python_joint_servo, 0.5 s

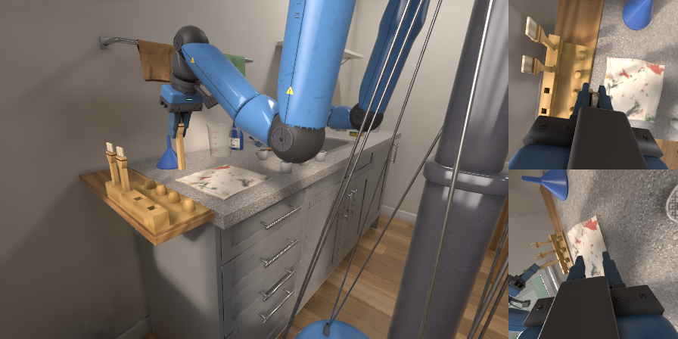R joints 10 5 98 48 -91 6, 516 -123 1020, 25 71 -66, -7 -66 -74, 35. L joints 4 0 129 1 -103 -3, 481 238 1096, 43 1 -90, 1 -100 0, 17. Torso joints 829. Base. Camera -110 573 1199, 64 -70 -31, -74 -68 1
right.servo_j([0.172, 0.083, 1.705, 0.838, -1.586, 0.113])
right.gripper.move(0.035)
left.servo_j([0.069, -0.005, 2.248, 0.025, -1.803, -0.049])
left.gripper.move(0.017)
torso.move(0.829)
base.move(0.000, 0.000, 0.000)

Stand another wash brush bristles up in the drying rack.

right.servo_j([0.210, 0.175, 1.617, 0.771, -1.676, -0.224])
left.servo_j([0.169, -0.017, 2.260, 0.066, -1.808, -0.129])
left.gripper.move(0.000)
